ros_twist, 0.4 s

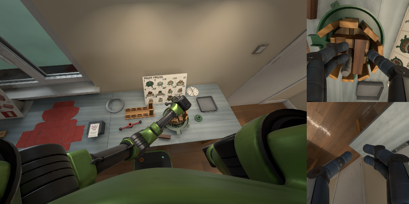R 150 -702 313, 13 -11 -98, 64 77 0, 19, tips 0 -19 145, 12 18 146, -12 18 146. L 457 -210 206, 1 1 -100, 100 0 1, 33, tips 0 25 146, 12 -24 147, -12 -25 147. Base. Head -6 59. Camera 101 -11 950, 51 -5 -86, -10 -99 0

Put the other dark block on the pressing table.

right_twist: {linear: {x: -0.001, y: 0.001, z: 0.001}, angular: {x: 0.00, y: 0.00, z: 0.00}}
right_gripper: {position: 0.019}
right_thumb: {thumb_x: 0.000, thumb_y: 0.000, thumb_z: 0.000}
right_index: {index_x: 0.000, index_y: 0.000, index_z: 0.000}
right_middle: {middle_x: 0.000, middle_y: 0.000, middle_z: 0.000}
left_twist: {linear: {x: 0.003, y: -0.001, z: -0.049}, angular: {x: 0.00, y: 0.00, z: 0.00}}
left_gripper: {position: 0.033}
left_thumb: {thumb_x: 0.000, thumb_y: 0.000, thumb_z: 0.000}
left_index: {index_x: 0.000, index_y: 0.000, index_z: 0.000}
left_middle: {middle_x: 0.000, middle_y: 0.000, middle_z: 0.000}
cmd_vel: {linear: {x: 0.000, y: 0.000}, angular: {z: 0.000}}
head: {pan: 0.00, tilt: 0.00}
